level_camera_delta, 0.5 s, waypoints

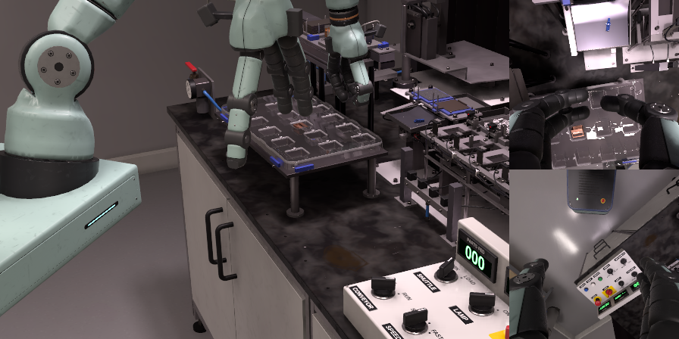R -1 389 980, 0 100 0, 43 0 91, 152, tips 0 -92 177, 15 90 178, -15 90 178. L 183 608 1645, 11 99 3, 30 0 -96, 16, tips 0 21 158, 15 -18 159, -15 -18 160. Camera 682, -2 42 91, 100 5 0

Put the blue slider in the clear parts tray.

R500500500500500500500 L613509494503510490499t500499501i500499501m500499501
